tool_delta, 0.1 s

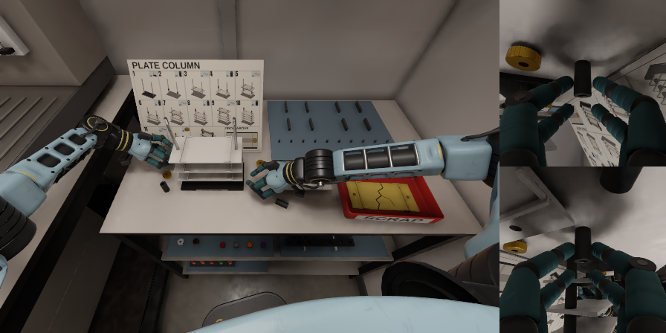R 19 534 338, -64 72 28, -40 0 -92, 15, tips 19 -15 131, 19 16 132, -19 15 131, -19 -17 131. L -266 535 448, 65 72 26, -37 0 93, 20, tips 18 19 130, 19 -18 131, -19 -18 130, -19 18 130. Base. Camera 575, 0 80 60, 100 0 0

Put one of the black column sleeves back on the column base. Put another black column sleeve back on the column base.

R501500501500500500497t500500499i500499500m500498500r500505500 L501500502500500500492t500497501i500504501m500503501r500497501 B500500500
